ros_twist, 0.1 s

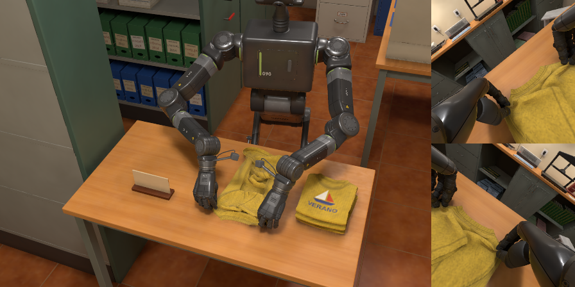R 609 -158 19, -3 14 -99, 100 -7 -4, 0, tips 16 38 124, 22 49 125, 4 49 125, -13 47 122, -28 49 109. L 652 29 19, -8 -12 -99, -94 34 4, 0, tips 16 -36 124, 22 -50 126, 9 -51 126, -13 -47 122, -28 -49 110. Base. Camera 1717 157 1260, -75 -20 -64, -22 98 -5

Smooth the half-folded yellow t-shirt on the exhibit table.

right_twist: {linear: {x: -0.010, y: -0.003, z: 0.091}, angular: {x: 0.01, y: -0.05, z: 0.01}}
right_gripper: {position: 0.000}
right_thumb: {thumb_x: 0.000, thumb_y: 0.000, thumb_z: 0.000}
right_index: {index_x: 0.000, index_y: 0.000, index_z: 0.000}
right_middle: {middle_x: 0.000, middle_y: 0.000, middle_z: 0.000}
right_ring: {ring_x: 0.000, ring_y: 0.000, ring_z: 0.000}
right_little: {little_x: 0.000, little_y: 0.000, little_z: 0.000}
left_twist: {linear: {x: -0.007, y: -0.004, z: 0.089}, angular: {x: 0.00, y: 0.00, z: 0.00}}
left_gripper: {position: 0.000}
left_thumb: {thumb_x: -0.011, thumb_y: 0.046, thumb_z: 0.053}
left_index: {index_x: 0.008, index_y: -0.027, index_z: 0.028}
left_middle: {middle_x: -0.002, middle_y: -0.015, middle_z: 0.012}
left_ring: {ring_x: 0.000, ring_y: 0.000, ring_z: 0.000}
left_little: {little_x: 0.000, little_y: 0.000, little_z: 0.000}
cmd_vel: {linear: {x: 0.000, y: 0.000}, angular: {z: 0.00}}
